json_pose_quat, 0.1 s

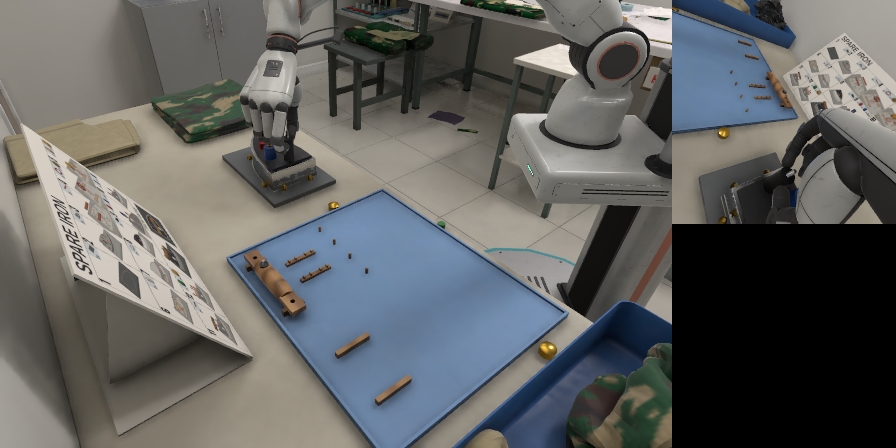R 720 109 99, 0 1 -100, 17 98 1, 15, tips 23 40 155, 27 90 156, 9 63 99, -14 59 88, -30 57 79. Base. Camera 537 955 551, 7 -79 -61, -100 -8 -2
{"arm": {"position": [0.720, 0.109, 0.099], "rotation": [0.000, 0.087, 0.996, 0.003], "gripper": 0.015, "thumb": [0.023, 0.040, 0.155], "index": [0.027, 0.090, 0.156], "middle": [0.009, 0.063, 0.099], "ring": [-0.014, 0.059, 0.088], "little": [-0.030, 0.057, 0.079]}, "base": [0.000, 0.000, 0.000]}

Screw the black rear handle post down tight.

{"arm": {"gripper": 0.009, "thumb": [0.009, 0.045, 0.155], "index": [0.039, 0.085, 0.156]}}
